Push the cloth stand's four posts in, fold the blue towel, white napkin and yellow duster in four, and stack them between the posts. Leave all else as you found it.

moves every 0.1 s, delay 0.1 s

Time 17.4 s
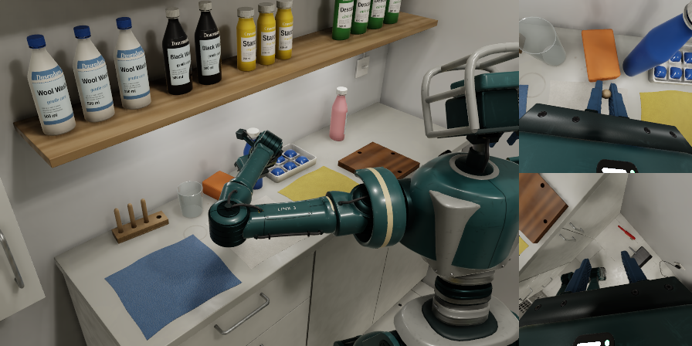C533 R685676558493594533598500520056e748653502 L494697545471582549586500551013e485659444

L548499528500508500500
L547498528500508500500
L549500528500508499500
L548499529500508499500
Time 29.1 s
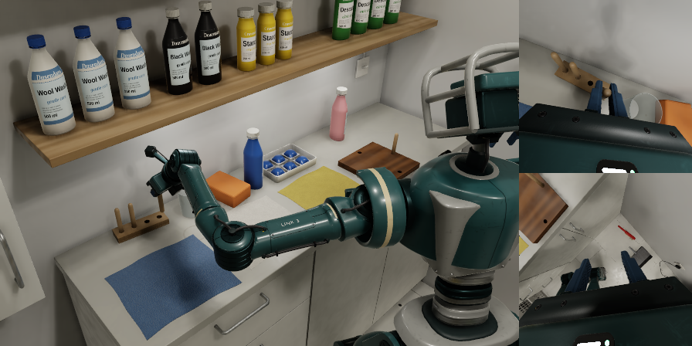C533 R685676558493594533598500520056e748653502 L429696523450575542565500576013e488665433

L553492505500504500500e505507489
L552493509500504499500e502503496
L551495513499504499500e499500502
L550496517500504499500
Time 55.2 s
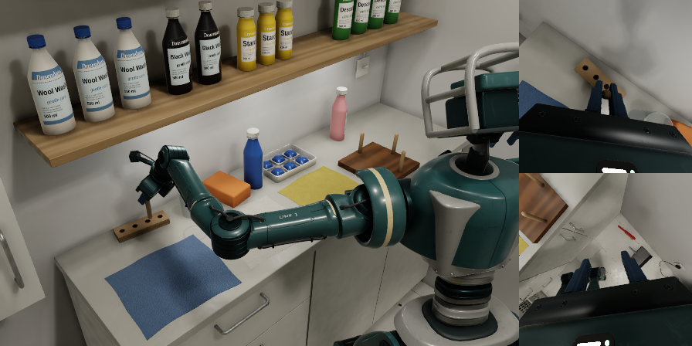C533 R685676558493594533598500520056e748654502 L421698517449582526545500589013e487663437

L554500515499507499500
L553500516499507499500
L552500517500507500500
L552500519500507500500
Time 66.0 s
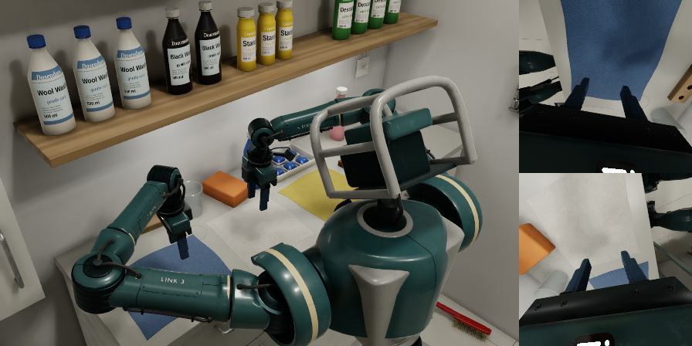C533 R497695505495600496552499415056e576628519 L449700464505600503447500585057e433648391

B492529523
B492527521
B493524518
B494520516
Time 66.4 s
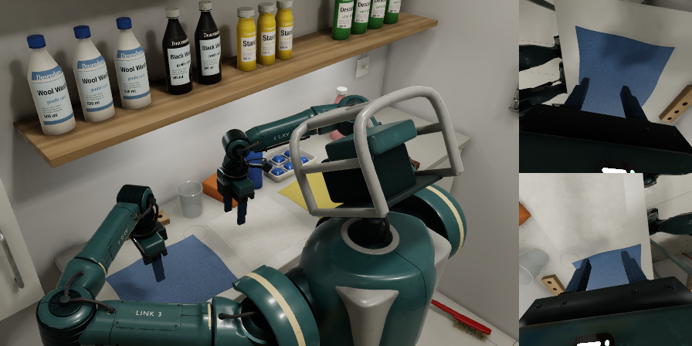C533 R481695489495600496558499419056e557628508 L437700444505600503441500581057e425648368

B495517514
B496514512
B497511509
B498507505
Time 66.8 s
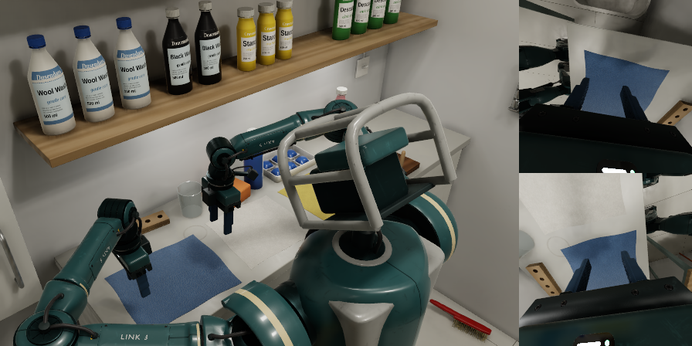C533 R474695480496600496561499421056e550628502 L431701435505600503438500579057e422648358

B499504503
hold
hold
hold
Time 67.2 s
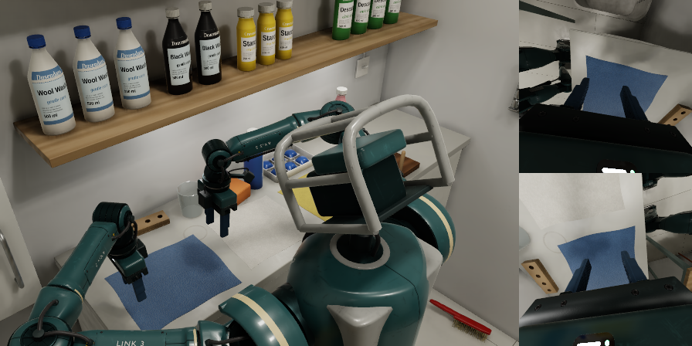C533 R473695479496600496562499421056e548628501 L431700433505600503438500578057e422648356

R498508502 L497506505
R495518504 L493514510
R492533507 L488526518
R489544509 L484535525
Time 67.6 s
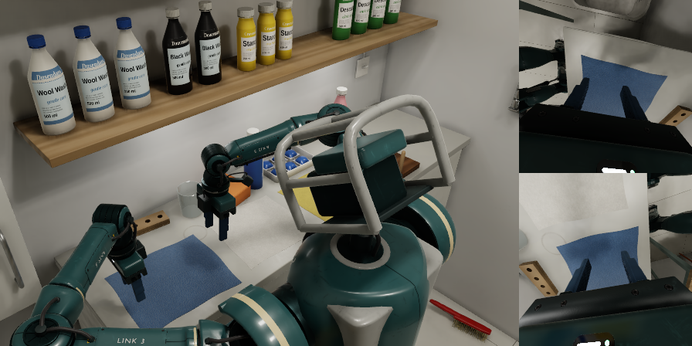C533 R472700481495600495562499421056e547630502 L429705436505600503438501578057e422649358

R489548509 L483539527
R490547508500499500500 L484539524500499500500
R494540505 L490535514
R497531503 L496529506
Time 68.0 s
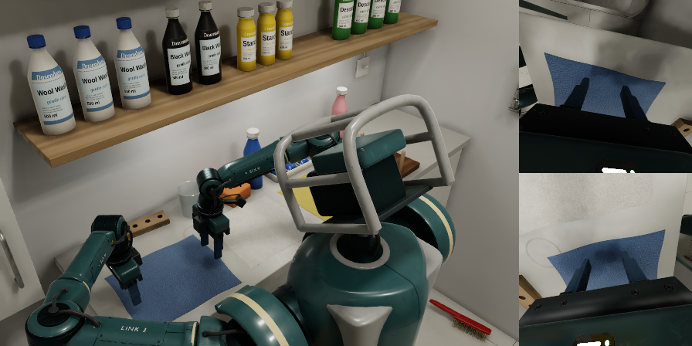C533 R468723484496600495563499422056e540644502 L422723447505600502437502578057e421656371

R499520500 L499520501
R500513500 L500513500
R501510500 L500510499500500500497
hold
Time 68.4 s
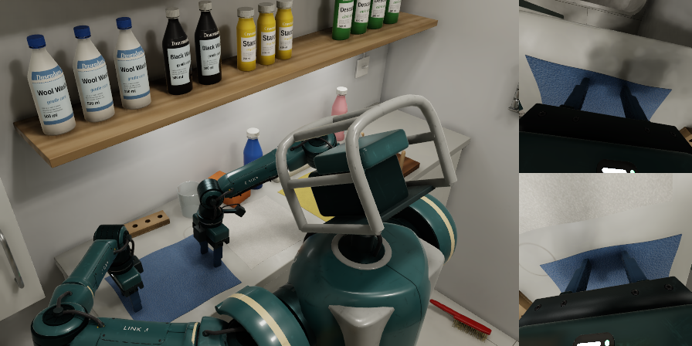C533 R467727484495600496563500422055e539646502 L422727448504600503437500578057e421658372

hold
hold
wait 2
R501508500500500499490 L499508500500500500490
R501507500500500499490 L499506499500500500490
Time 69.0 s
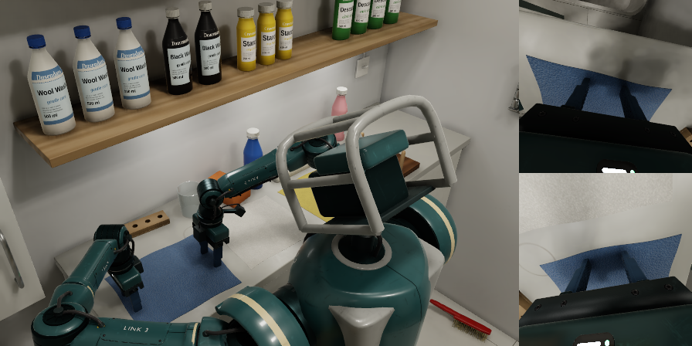C533 R467727484495600496563500422053e539647502 L422727448504600503438500578050e421658372

R501506500500500499490 L499506500500500500490
R500506500499500500490 L499506500500500499490
R501506500499500500490 L499506499500500499490
R501506500500500499490e499499499 L499506499500500500490
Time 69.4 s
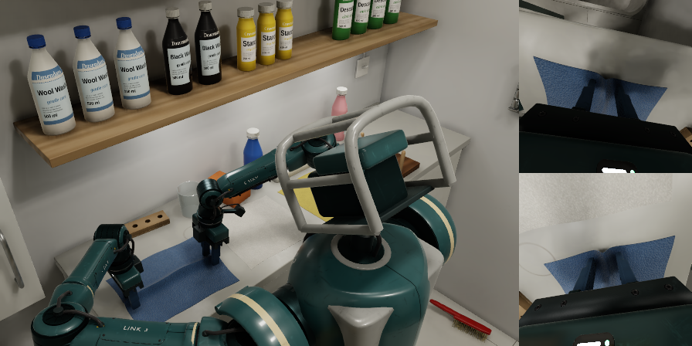C533 R467727484495600496563500422034e539647502 L422727448505600503438500578032e421658372

R501506500500500499490e497499498 L500506499500500500490
R500506500500500499490 L500506499499499500490
R501504500499500500490e499502500 L500504499499499499490e500497500
R501502501499500500491 L499502499500500499492
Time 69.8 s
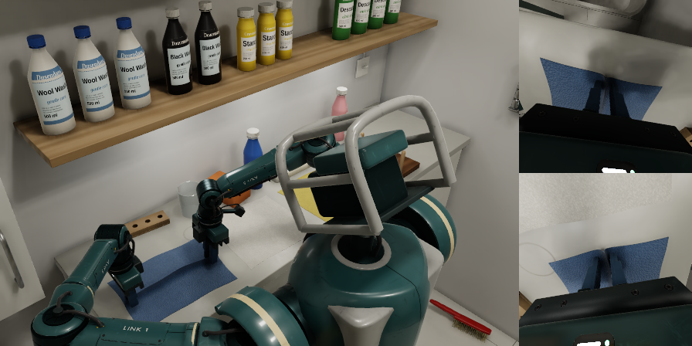C533 R467727484496600496562500422015e539646501 L422727448504600503437500578014e421658372

R501500501500500500493 L499500499500500500493
R501499500 L500499500
R500499500500500500495 L500499500500500500495
R500499500
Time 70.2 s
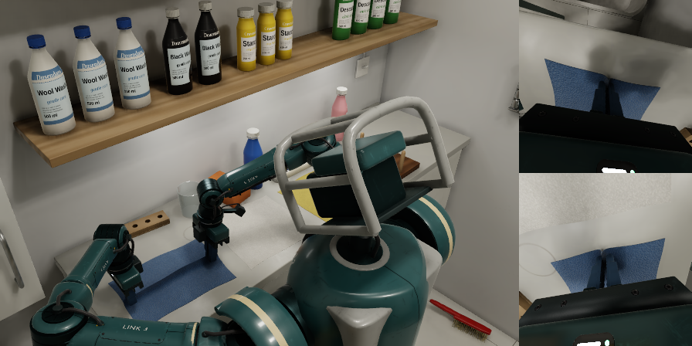C533 R467726485496600496563500422003e540645502 L422727448504600503437501578003e421657372

hold
hold
R500491500 L500491500
R500482500 L500481500
R498470502501500500500 L498470502501500501500
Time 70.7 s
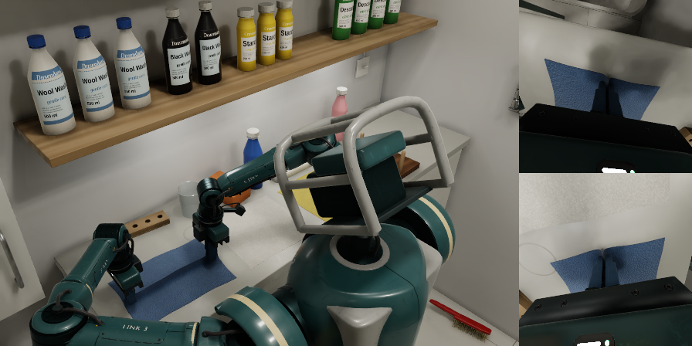C533 R467725484496600496563500422003e540644502 L422725448504600503438501578003e421656371

R496461506502500501500 L496462505502500502500
R492456510503500503500 L492457510503500503500
R491458512505500504500 L491457512505500504500
R495470507508500506500 L495470507508500506500
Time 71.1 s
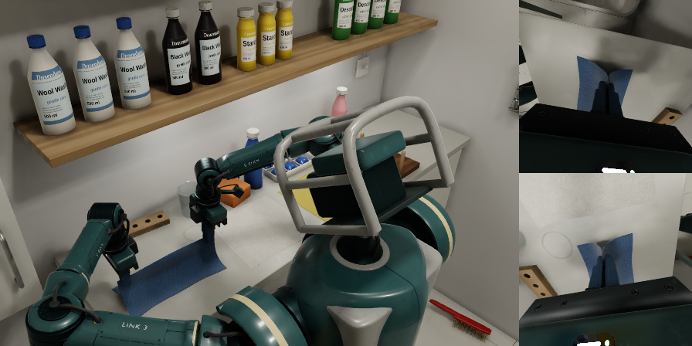C533 R465707488492600500562505422003e542635500 L419707451501600507438495578003e421649371

R500486499511500509500 L500486499511500509500
R506503491515500511500 L506503491514500511500
R511514486517500512500e507477494 L511515485516500513500
R514521481517500513500e501478489 L514523481516500513500
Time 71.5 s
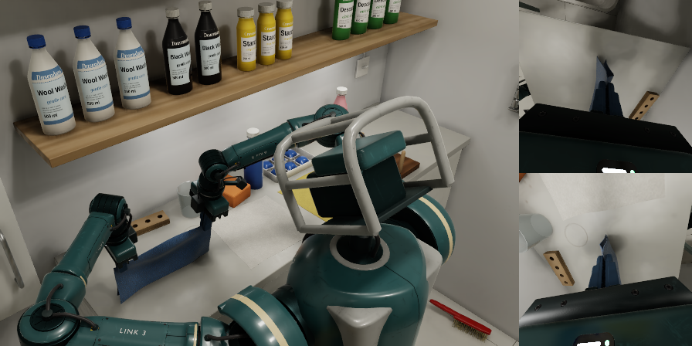C533 R465702487481597515561523424003e546628500 L419702450489597521439477576003e421649363

R516523480516500514500 L516524480516500513500
R517525480516500513500 L516524480516500513500
R516523480516501513500 L516523480516500513500
R513519481513501511500 L515520482513500511500
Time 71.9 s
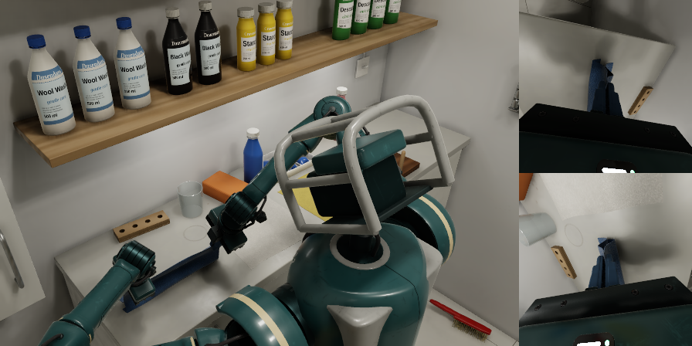C533 R472712479463585538554553434003e543621494 L426712442471585544447447566003e423656345

R512517483509500508500 L513517484510500508500
R511514487506500506500 L511513487507501506500
R508510490505500505526 L508510490505501504526
R504505494 L504505495503500502500
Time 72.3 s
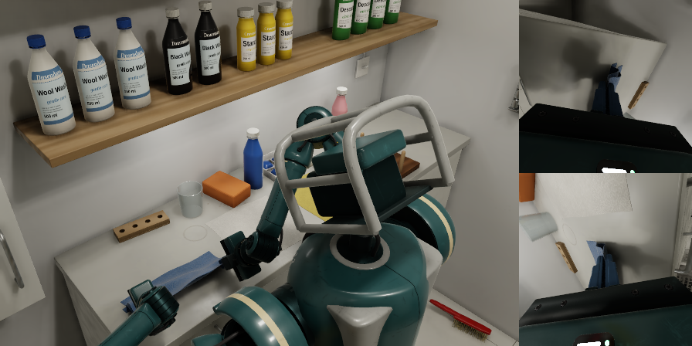C533 R478719472452572550545569443003e534625488 L432720435461572557455431557003e427662335

hold
hold
hold
hold
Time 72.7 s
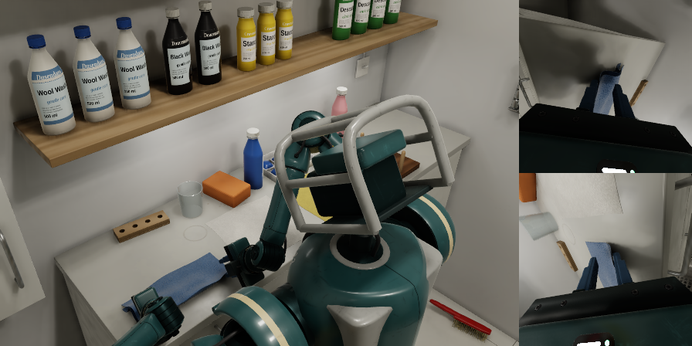C533 R479720470451570552544571445029e532626487 L433721433460570559456429555029e428663333

R501501500499500499508 L500501499499500499508
R503504497492500493500 L502503496491500494500
R506505493484500486514e516494513 L505505493483500487512
R507505492479500483500e520495516 L508505492480500483500
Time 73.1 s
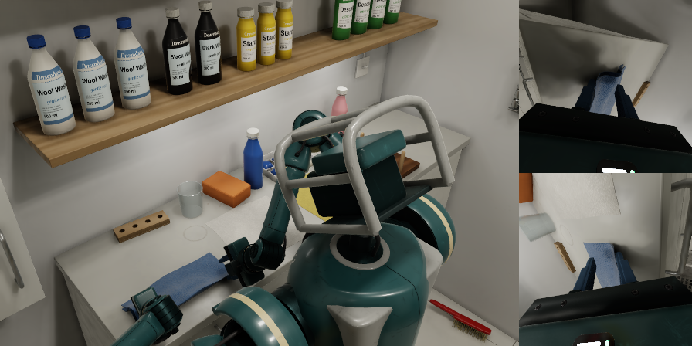C533 R479721469454575548547566442037e533626488 L433722432463575555454434559037e427662334

R508506490477500483506e514498510 L509506491478500482506e492487521
R508508489477500483500e516510520 L509509490477500482500
R509510489478500483503e512524523 L509510489478500482503
R509512490479500483500 L510510490480500483500
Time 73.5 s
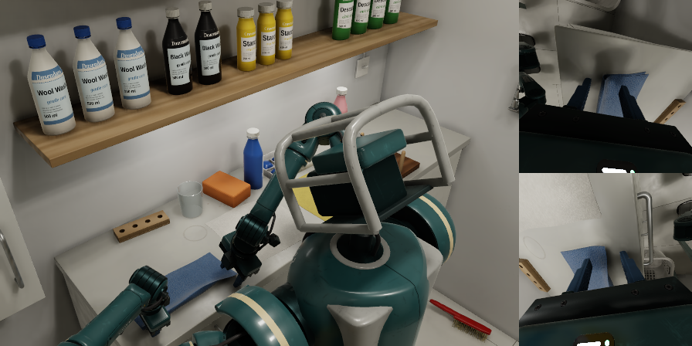C533 R483724465476595520559531426052e541626495 L437724428485595527441469575051e424657342

R507508490482500486500 L509509490483500486500
R505498494490500492500 L505500493490500492500
R502485498497498497503 L501489497496500497500
R496477499500493499500 L494476499
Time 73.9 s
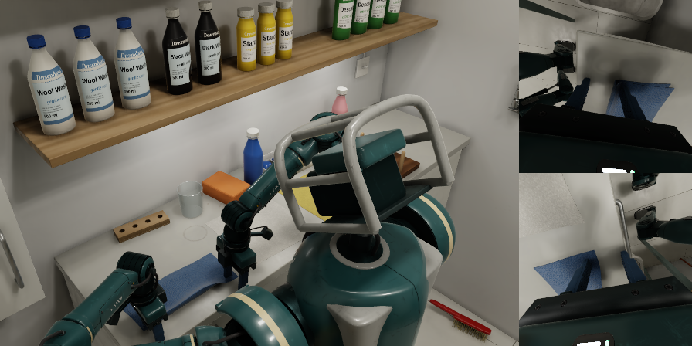C533 R486726462495600496562500422055e544635502 L440726425504600503438500578054e422656350

R490473497501486500508 L486468500
R484478495501477500500 L473468498501500499500
R479484493501470500507 L461470497502500498500
R477487491502466500500 L456472496502500498500
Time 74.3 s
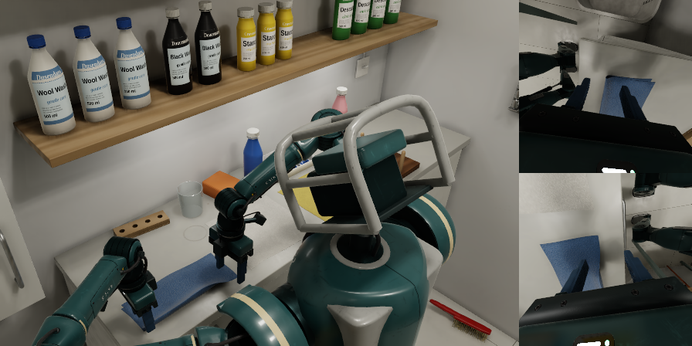C533 R482716460497600496577500436066e543633501 L433714424505600503438501578054e423653347

R477487491502465500508 L457473496501500498500
R478487492501466500500 L460474496501500499500e501491500
R477487492501466500508 L463477497501500499500
R477487491502466500500e481502483 L473483498
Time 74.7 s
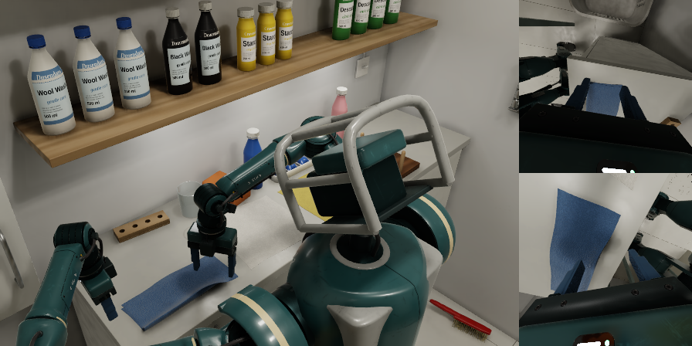C533 R472710457499600496598500482080e536636496 L415702423508599506438501578054e424651345

R477487491502466500507e482501482 L484490498
R477487492501466500500e483504483 L493496499500500500500
R477488492501467500505e484504482 L498499500
R481490493501472500500
